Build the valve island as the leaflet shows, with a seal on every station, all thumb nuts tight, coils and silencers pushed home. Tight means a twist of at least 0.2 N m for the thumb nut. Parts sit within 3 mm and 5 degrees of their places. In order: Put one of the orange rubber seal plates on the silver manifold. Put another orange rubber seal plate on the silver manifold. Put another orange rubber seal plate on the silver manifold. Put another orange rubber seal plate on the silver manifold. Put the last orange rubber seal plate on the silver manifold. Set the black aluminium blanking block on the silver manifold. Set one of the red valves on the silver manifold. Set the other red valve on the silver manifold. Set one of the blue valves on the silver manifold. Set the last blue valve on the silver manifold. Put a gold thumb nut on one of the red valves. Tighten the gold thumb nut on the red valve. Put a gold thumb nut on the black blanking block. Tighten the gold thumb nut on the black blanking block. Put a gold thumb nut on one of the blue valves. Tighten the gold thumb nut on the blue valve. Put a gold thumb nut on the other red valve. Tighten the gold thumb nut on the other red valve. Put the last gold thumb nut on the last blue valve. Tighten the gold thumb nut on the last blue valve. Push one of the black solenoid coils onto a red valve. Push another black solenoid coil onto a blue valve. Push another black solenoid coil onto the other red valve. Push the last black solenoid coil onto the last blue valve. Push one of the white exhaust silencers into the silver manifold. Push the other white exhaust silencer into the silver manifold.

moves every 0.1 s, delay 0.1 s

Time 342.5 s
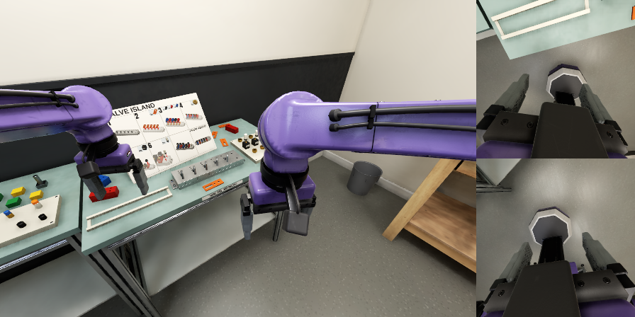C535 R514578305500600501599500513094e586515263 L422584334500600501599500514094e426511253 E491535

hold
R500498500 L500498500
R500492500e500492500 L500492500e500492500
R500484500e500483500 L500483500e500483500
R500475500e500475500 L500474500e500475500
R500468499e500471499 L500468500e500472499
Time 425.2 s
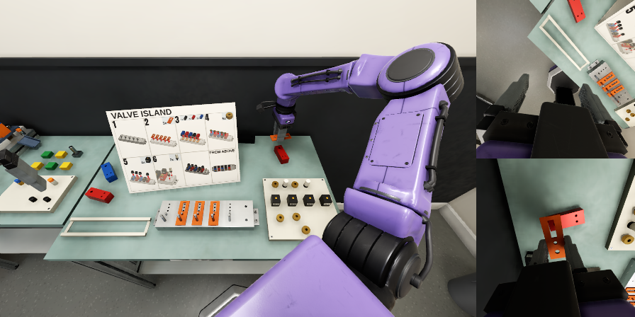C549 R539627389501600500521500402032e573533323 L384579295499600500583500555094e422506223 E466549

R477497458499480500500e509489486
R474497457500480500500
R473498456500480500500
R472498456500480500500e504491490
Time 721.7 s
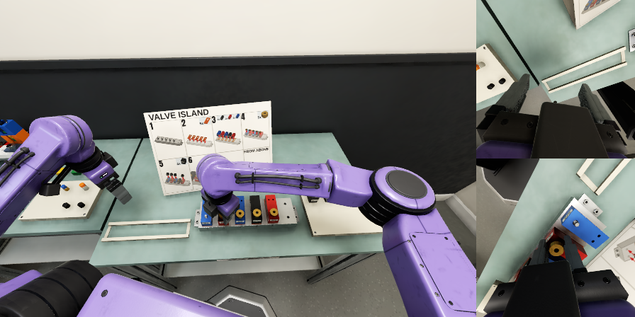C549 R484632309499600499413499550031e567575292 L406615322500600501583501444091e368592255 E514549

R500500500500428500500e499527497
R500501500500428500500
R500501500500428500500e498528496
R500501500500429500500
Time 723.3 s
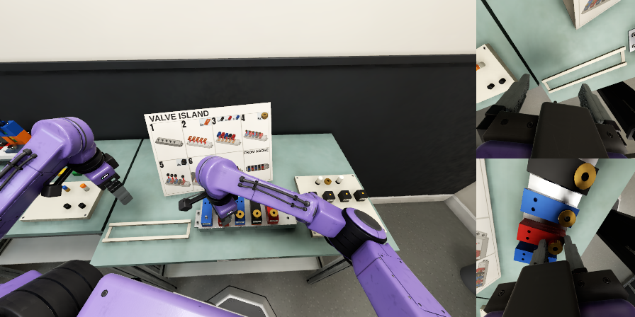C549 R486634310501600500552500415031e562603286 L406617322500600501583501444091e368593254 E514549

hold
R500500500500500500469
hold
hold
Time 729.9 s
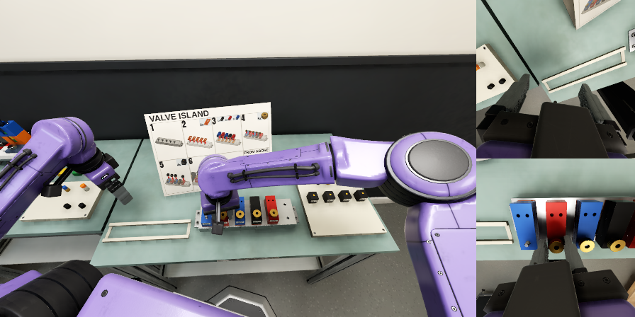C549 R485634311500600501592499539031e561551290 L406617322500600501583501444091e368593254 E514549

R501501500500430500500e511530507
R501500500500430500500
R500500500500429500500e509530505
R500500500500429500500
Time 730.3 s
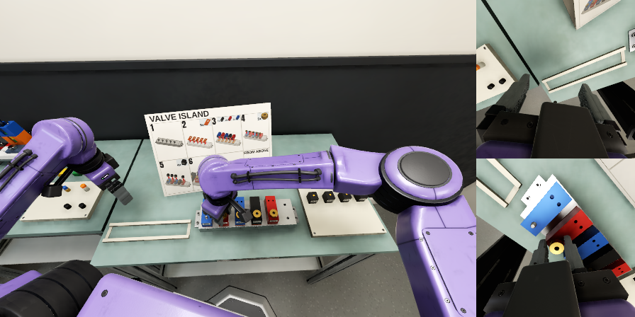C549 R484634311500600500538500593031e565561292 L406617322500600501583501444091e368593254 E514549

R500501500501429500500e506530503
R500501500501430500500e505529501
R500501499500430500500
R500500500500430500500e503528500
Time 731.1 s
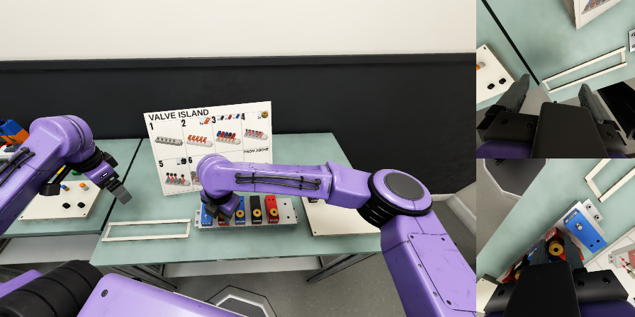C549 R484633309499600499411500546031e567575292 L406616322500600501583501444091e368592254 E514549

R500501500500430500500
R500501500500430500500e498527496
R501501500500429500500
R500500500500429500500e497527495
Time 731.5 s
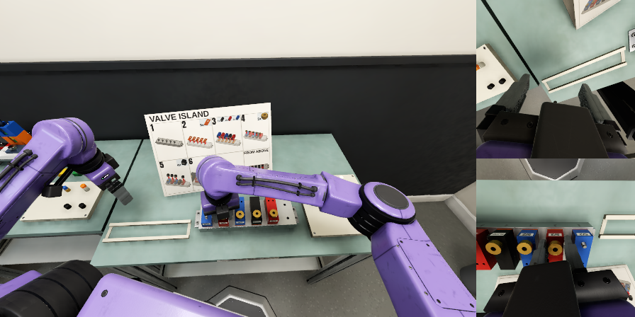C549 R485634309500600499408499460031e566586291 L406617322500600501583501444091e368593254 E514549

R500499500500429500500
R500500500500429500500e494526494
R500500500500429500500
R500500500500430501500e493526492
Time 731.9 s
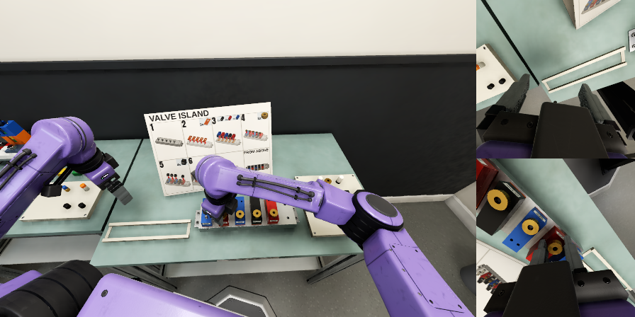C549 R485634309501600499464499407031e565594290 L406616322500600501583501444091e368593254 E514549

R500500500500430501500
R500500500500436500500e492523492
R500500500500446500500
R500500500500461500500
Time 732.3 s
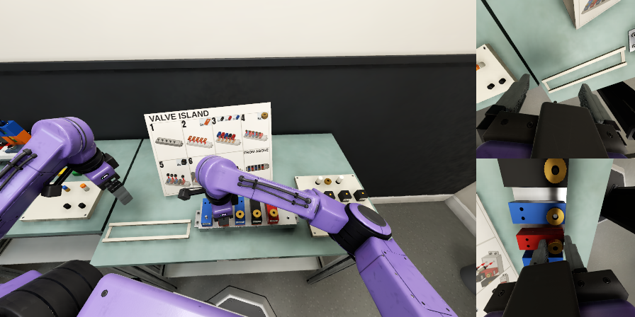C549 R486634310501600499535499406031e562601287 L406616322500600501583501444091e368593254 E514549

hold
R500500500500490500500
hold
hold
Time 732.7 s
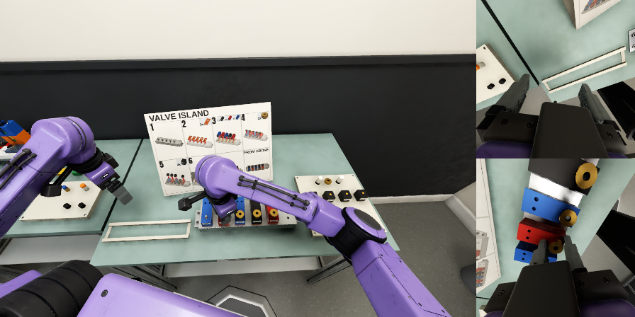C549 R486633310501600499552499415031e562603287 L406616322500600501583501444091e368593254 E514549

hold
R500500499500500500469
hold
hold
hold
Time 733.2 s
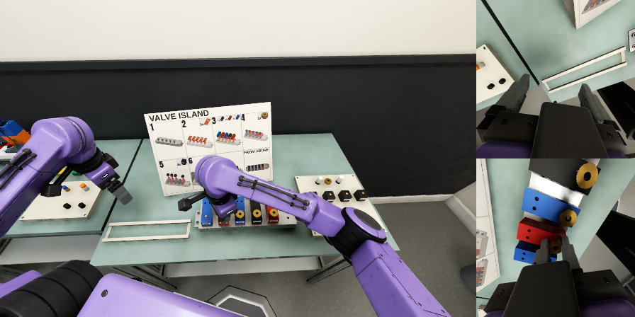C549 R486633310501600499553499415023e561603286 L406616322500600501583501444091e368593254 E514549

hold
hold
R500500500500513500500
R500500500500528500500e503492503
R500500499500546500500
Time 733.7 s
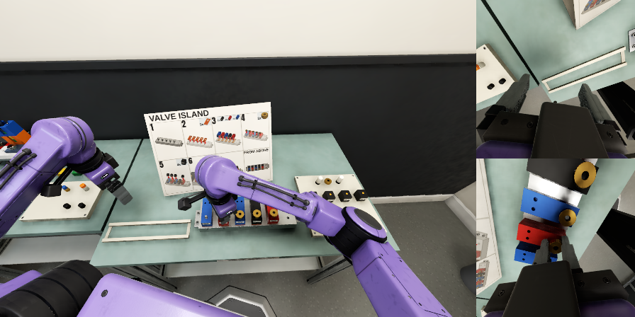C549 R486634310501600499543499410023e562601287 L406616322500600501583501444091e368593254 E514549

R501500499500558500500e507482506
R501500499500566500500
R501499499500569500500e507477507
R501500498500571500500
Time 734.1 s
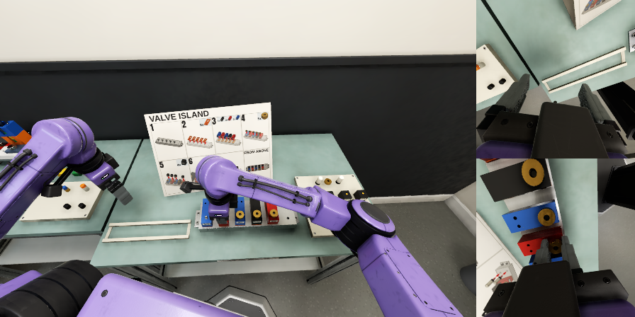C549 R486634309500600499486499401023e564597288 L406617322500600501583501444091e368593254 E514549

R501500498500571500500e505477506
R501499498500571500500
R501499497500571500500e504476505
R500499497499571500500
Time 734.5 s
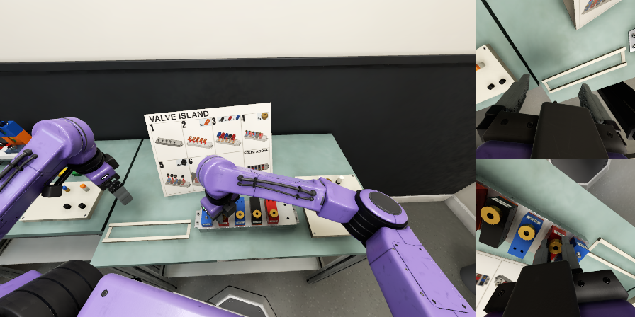C549 R485634309499600500415499448023e566588291 L406617322500600501583501444091e368593254 E514549

R500499497499571500500e502476504
R500499497499571500500
R500500497499571500500e501476503
R499500497499571500500
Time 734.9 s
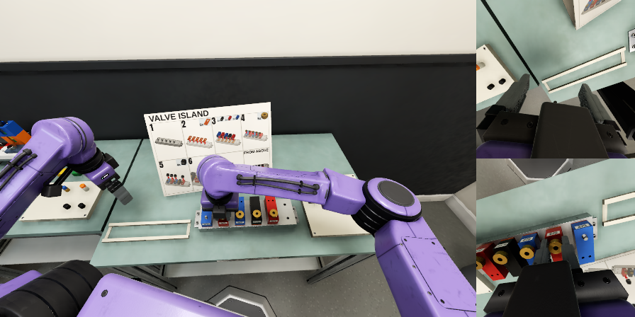C549 R484633309499600500403499524023e567579292 L406616322500600501583501444091e368592254 E514549

R499499497499571500500e499476501
R499499497499571500500
R498499498500571500500e497475500
R498499498500571500500
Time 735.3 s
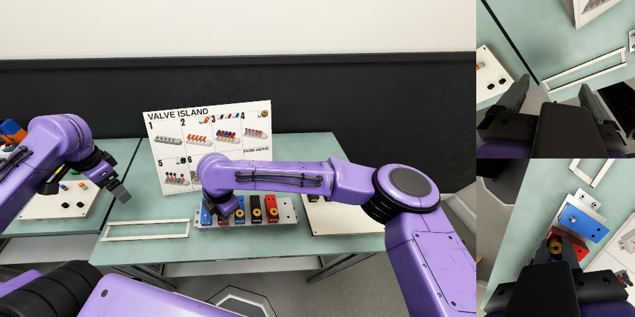C549 R484632310499600501449499586023e566569292 L406615322500600501583501444091e367592254 E514549

R498499498500571500500e495474499
R498499498500571500500
R498499498500571501500e494473497
R498499498500571501500
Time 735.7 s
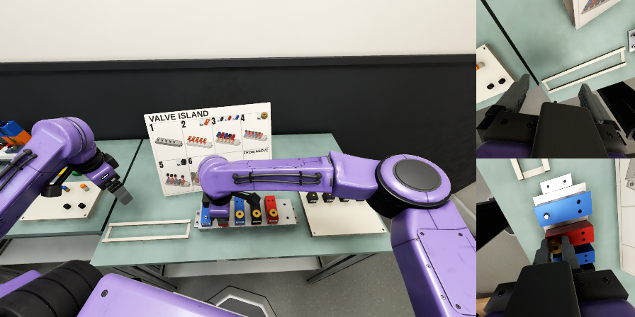C549 R484634311500600501525499597023e565562292 L406616322500600501583501444091e367593254 E514549

R498499499500571501500e491473495
R498499499500571500500
R498499499500571500500e489473494
R498499499500571500500
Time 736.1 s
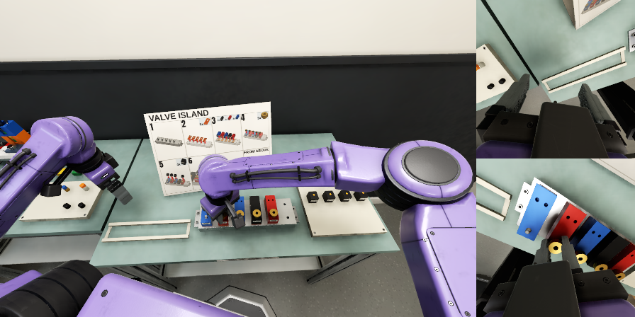C549 R485634311500600501586499551023e562552290 L406616322500600501583501444091e367592254 E514549

R498499499500571500500e486473492
R498499500500571500500
R499499500500571500500e484473489
R499499500500571500500
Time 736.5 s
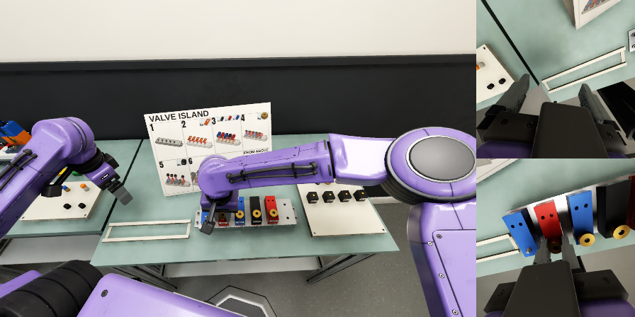C549 R485634311501600500597499474023e557544287 L406616322500600501583501444091e368593254 E514549

R499499500500571500500e481474486
R499499500500571500500
R500499500500569499500e479477484
R500499500500560499500
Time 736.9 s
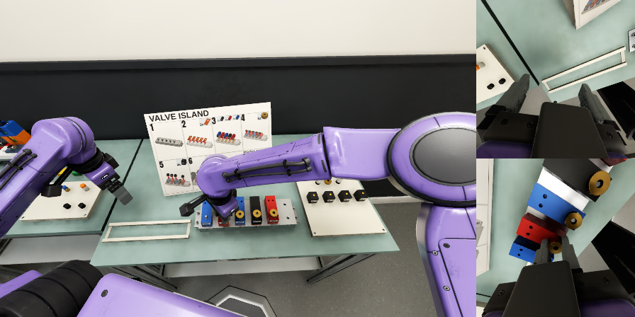C549 R486634310500600499550499413023e551535282 L406616322500600501583501444091e368593254 E514549

R500499500500547499500
R500499499500530499500
hold
hold
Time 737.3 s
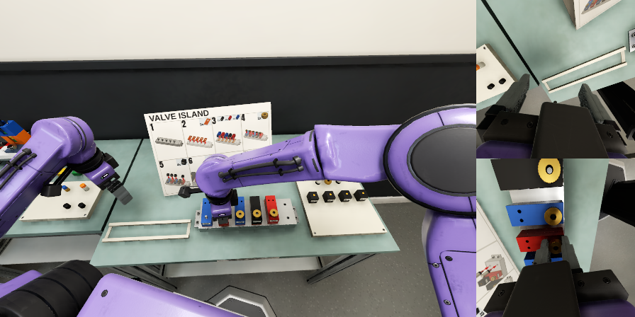C549 R486634310501600499511499401023e547532279 L406616322500600501583501444091e368592254 E514549

hold
hold
hold
R500499499500499500514
R500499499500499500508
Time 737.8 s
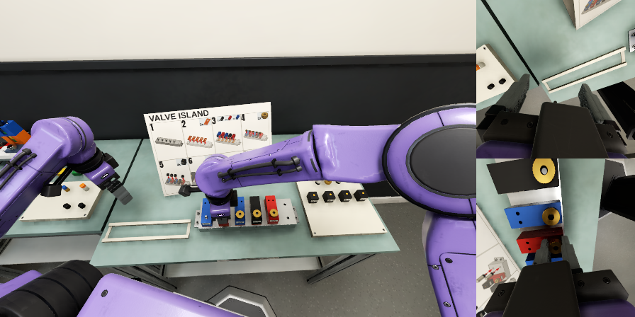C549 R486634309501600499508499400023e546531279 L406616322500600501583501444091e368592254 E514549

hold
hold
R501500500500493500500e505504504
R501500500500480500500
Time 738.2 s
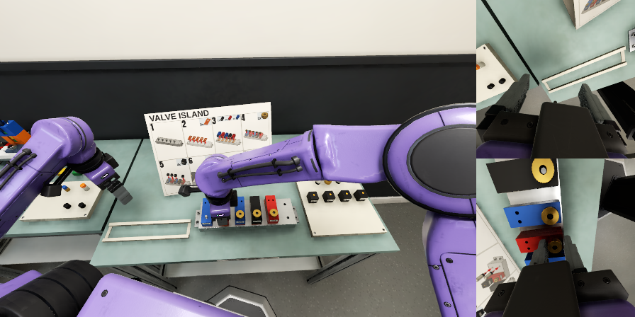C549 R486634309501600499509499400031e546531279 L406616322500600501583501444091e368593254 E514549

R501500500500464500500
R500500500500448500500e518518514
R500499500500438500500
R500500500500432500500e522526516
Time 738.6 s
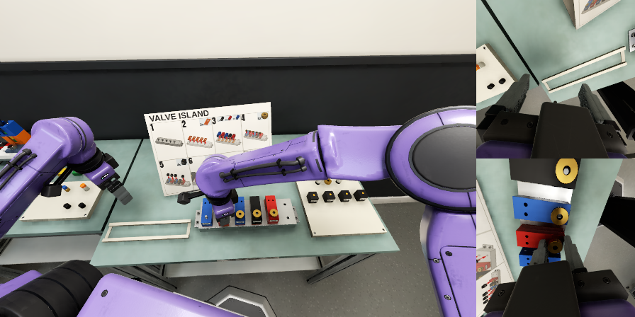C549 R486634310501600499548499412031e552536283 L406616322500600501583501444091e368593254 E514549

R501500501500431500500
R501500500500430500500e520529514
R500499501500430500500
R500500500500429500500e517530511
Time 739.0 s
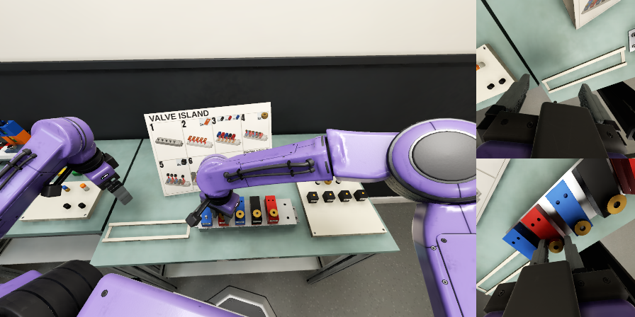C549 R486633311501600500596499471031e558545288 L406616322500600501583501444091e368593254 E514549

R500500500500429500500
R500500500500430500500e514530509
R500500500500430500500
R501501500500430500500e512530507
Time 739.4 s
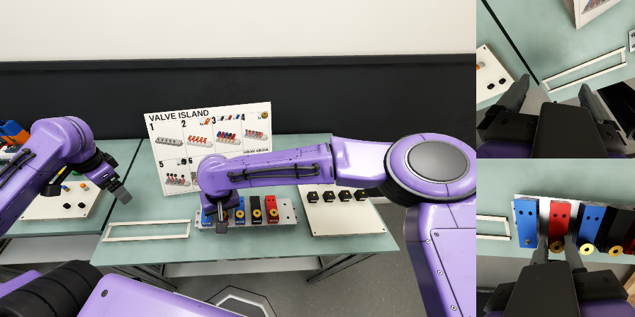C549 R485633311501600501588499547031e562554290 L406616322500600501583501444091e368592254 E514549

R501501500500429500500
R500501500500429500500e509530504
R500500500500429500500
R500500500500430500500e506529503
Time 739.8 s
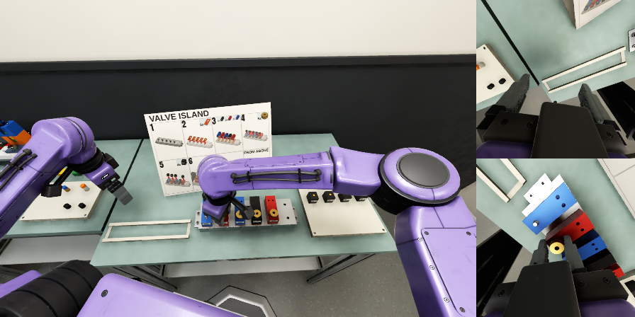C549 R484634311500600501538500593031e564561292 L406616322500600501583501444091e368593254 E514549

R500500500500430500500
R500500500500430500500e504529501
R500501500500429500500
R500500500500429500500e502529499
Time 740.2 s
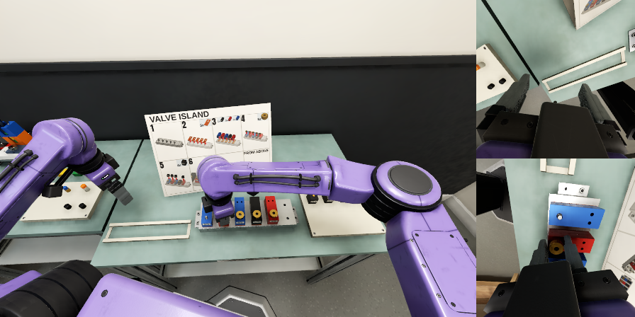C549 R483634310499600500461500592031e566570293 L406617322500600501583501444091e368593254 E514549

R500500500500429501500
R500500500500430501500e501527498
R500500500501430500500
R500500500501430500500e498527497
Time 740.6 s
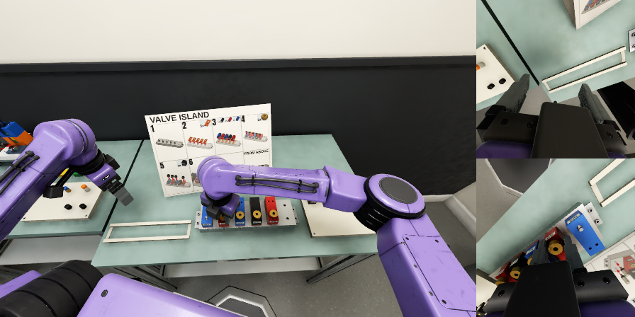C549 R484635309499600499404499528031e567581292 L406617322500600501583501444091e368593254 E514549

R500499500501429500500
R500500500500429500500e497527496
R501500500500429500500
R500500500500429500500e495526495
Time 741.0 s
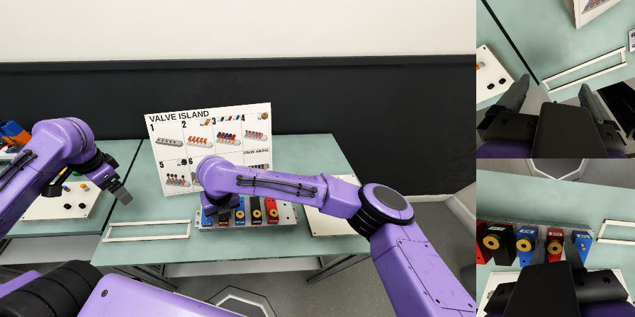C549 R484634309500600499413499451031e566588291 L406616322500600501583501444091e368593254 E514549

R500500500500429500500
R500501499500430500500e493526493
R500500499500430500500
R500500499500430500500e492525491
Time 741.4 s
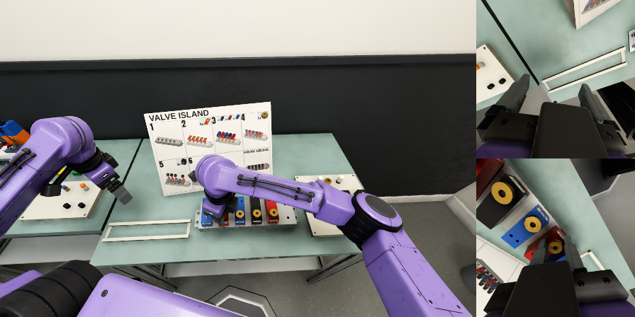C549 R485633309500600499473499404031e564596289 L406616322500600501583501444091e368592254 E514549

R500500500500435500500
R501501500500445500500
R501500500500461500500e494514495
R500500500500478500500
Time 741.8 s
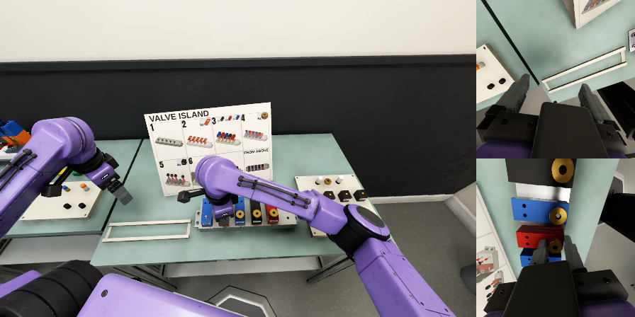C549 R486634310501600499535499406031e562601287 L406617322500600501583501444091e368593254 E514549

hold
hold
hold
hold
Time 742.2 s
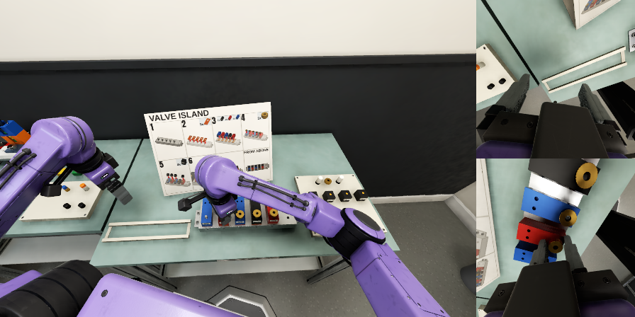C549 R486633310501600499553499415031e561603286 L406616322500600501583501444091e368592254 E514549

R501500500500500500469
hold
hold
hold
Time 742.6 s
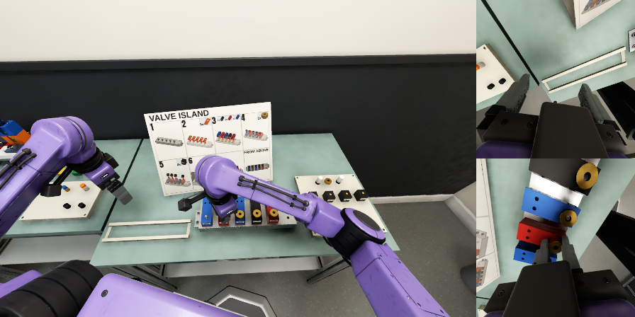C549 R486633310501600500553499415023e561603286 L406616322500600501583501444091e368592254 E514549

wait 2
R500500500500512500500
R500500500500526500500
R500500499500544500500e506485506
R500500499500557500500
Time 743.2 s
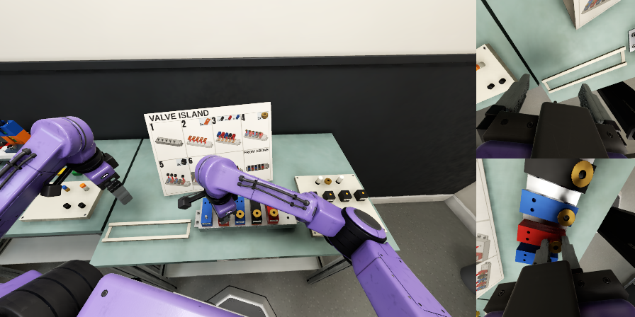C549 R486633310501600499539499408023e562601287 L406616322500600501583501444091e368592254 E514549

R500500499500565500500e508479507
R501500499500568500500
R501500498500570500500e507477506
R501500498500570500500
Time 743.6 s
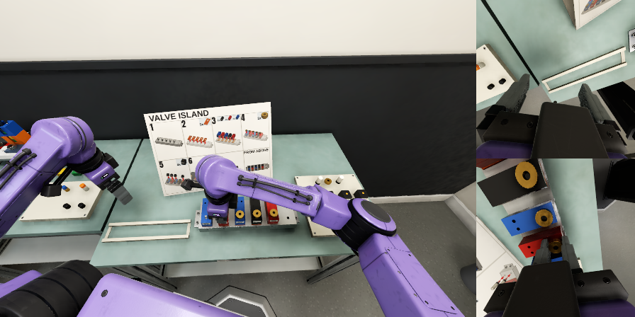C549 R485633309500600499479499402023e564595289 L406616322500600501583501444091e368592254 E514549

R501500498500570500500e505477505
R500500497500570500500
R500500497499570500500e503477505
R500500497499570500500
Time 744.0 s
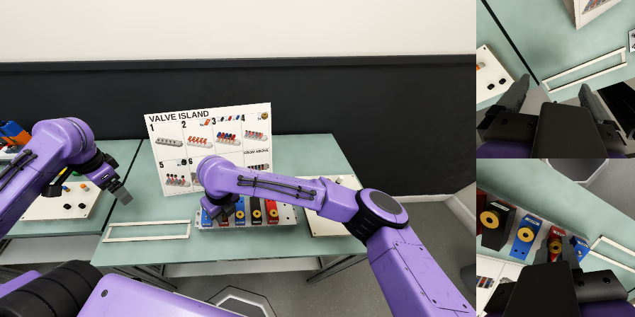C549 R485634309499600500416499445023e566588291 L406617322500600501583501444091e368593254 E514549

R500499497499570500500e502476503
R500499497499570500500
R499499497499570500500e500476502
R499499497499570500500
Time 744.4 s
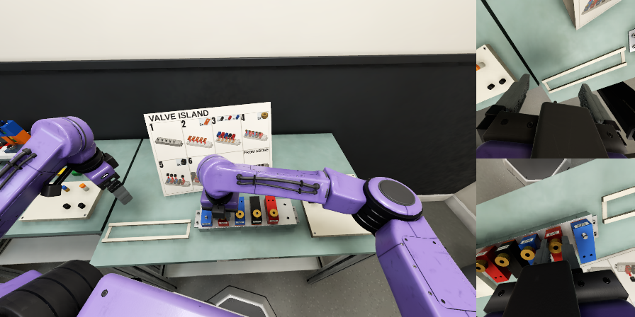C549 R484634309499600500404499529023e567578292 L406617322500600501583501444091e368593254 E514549

R499499497500571500500e498475501
R499499497500571500500
R498499497500570500500e497475500
R498499497500570500500
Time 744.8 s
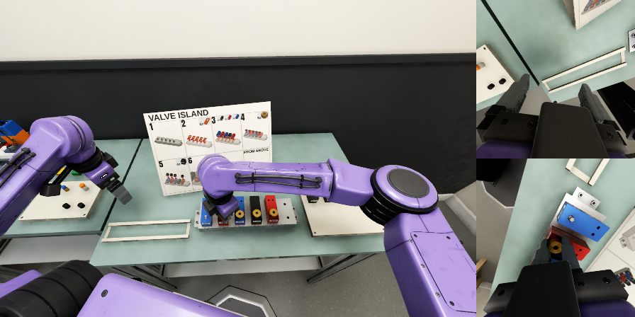C549 R484633310499600501453499588023e566569292 L406616322500600501583501444091e367592254 E514549

R498499498500570500500e495474498
R498499498500570501500
R498499498500570501500e493474496
R498499499500570500500
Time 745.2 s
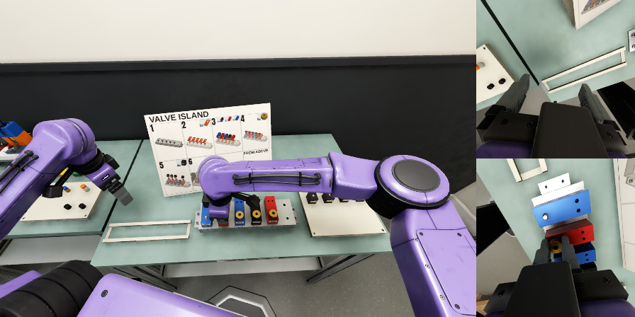C549 R484634311500600501519499598023e565563292 L406617322500600501583501444091e368593254 E514549

R498499499500570500500e490473495
R498499499500571500500
R498499499500571500500e489473493
R498499500500570500500
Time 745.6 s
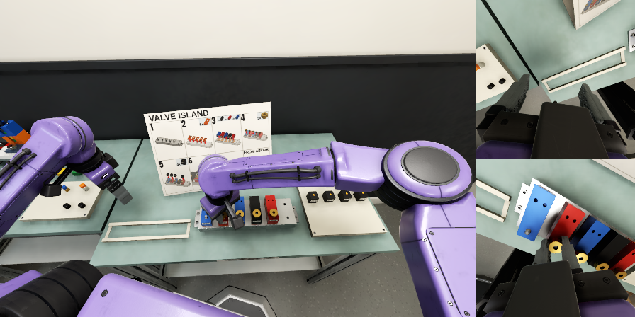C549 R485634311501600501588499548023e561551290 L406616322500600501583501444091e367592254 E514549

R498499500500565500500e487475492
R498499500500559500500
R499499500501551500500e489480492
R499499499501543500500
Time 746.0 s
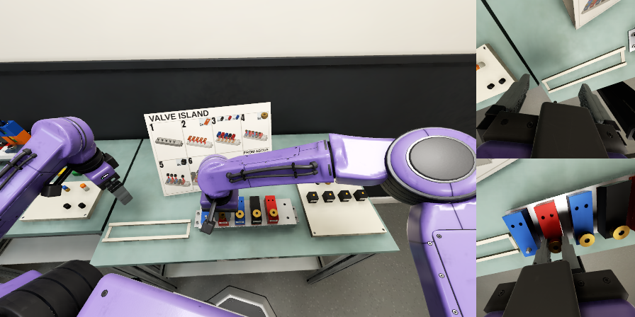C549 R485634311501600500598499479023e557544287 L406616322500600501583501444091e368593254 E514549

R499499499501536500500
R499499499500531500500
R499499499500526500500e493490495
R499499500500522500500
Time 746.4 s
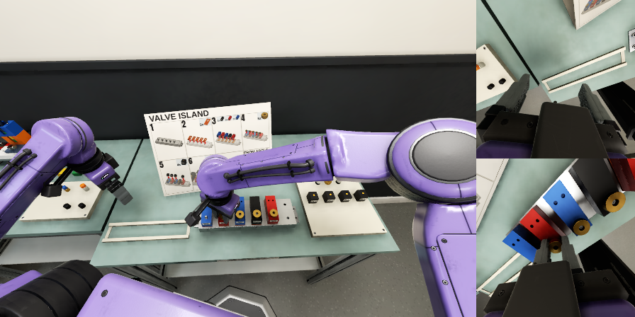C549 R486634310501600500582499442023e554539285 L406616322500600501583501444091e368593254 E514549

R499499500500519500500
R499499500500517500500
R499499500500515500500
R500499500500514500500
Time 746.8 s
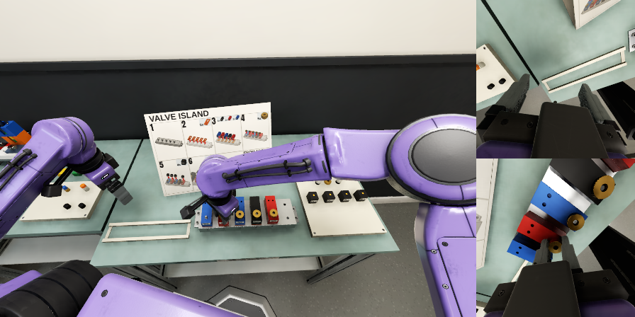C549 R486634310501600500569499428023e553538284 L406616322500600501583501444091e368593254 E514549

R500499500500512500500
R500499500500511500500e498497498
R500499500500508500500
hold
